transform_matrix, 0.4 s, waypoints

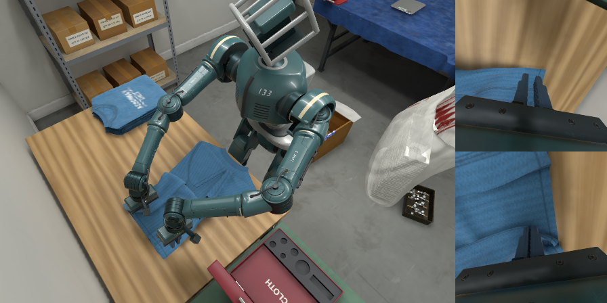R 619 -45 828, 7 1 -100, 100 -1 7, 2. L 609 153 884, 18 -1 -98, 98 1 18, 12. Base. Camera 700 539 1871, -40 -46 -80, -76 65 0
right matrix: 0.008 0.997 0.071 0.619 1.000 -0.009 0.010 -0.045 0.011 0.071 -0.997 0.828; gripper: 0.002
left matrix: -0.008 0.983 0.181 0.609 1.000 0.009 -0.006 0.153 -0.007 0.181 -0.983 0.884; gripper: 0.012
base: 0.000 0.000 0.000

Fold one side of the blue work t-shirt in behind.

right matrix: 0.008 0.998 0.069 0.615 1.000 -0.008 0.004 -0.060 0.004 0.069 -0.998 0.826; gripper: 0.016
left matrix: -0.011 0.982 0.187 0.609 1.000 0.012 -0.004 0.152 -0.006 0.187 -0.982 0.884
